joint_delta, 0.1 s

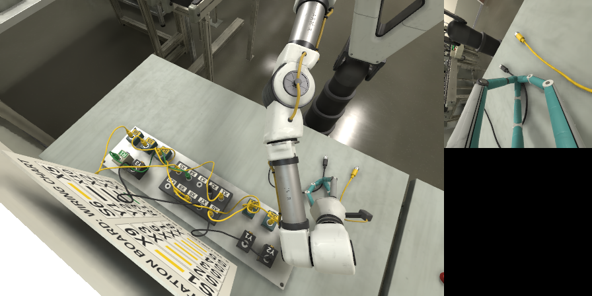R joints 75 -1 -105 33 -59 112 -147, 431 41 12, -79 -3 -61, 61 2 -79, 0, tips 0 -6 200, 3 1 201, -3 1 201. Torso joints 387. Base. Camera 771 -139 688, -40 -22 -89, -46 89 -2

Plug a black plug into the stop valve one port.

R503505502507498490503544t500526489i469483482m531483482 B500500500
